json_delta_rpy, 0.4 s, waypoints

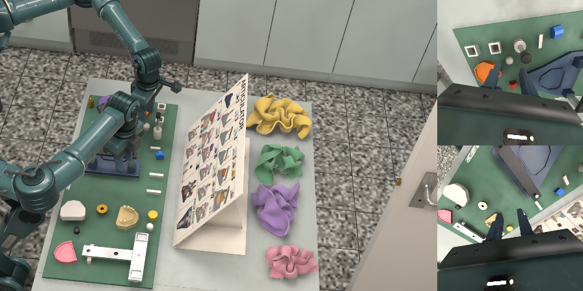R 493 -65 133, 0 0 -100, 48 88 0, 30. L 523 170 74, 0 0 -100, -34 -94 0, 40. Base. Camera 672 -1226 1543, 4 66 -75, 99 6 10

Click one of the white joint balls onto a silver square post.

{"right": {"position": {"x": 30.4, "y": -45.6, "z": -2.8}, "rotation": {"roll": -0.1, "pitch": -0.1, "yaw": -20.7}, "grip": 0.30}, "left": {"position": {"x": 0.0, "y": -0.1, "z": 0.3}}, "base": {"forward": -0.1, "left": -0.2, "turn_left": 0.0}}
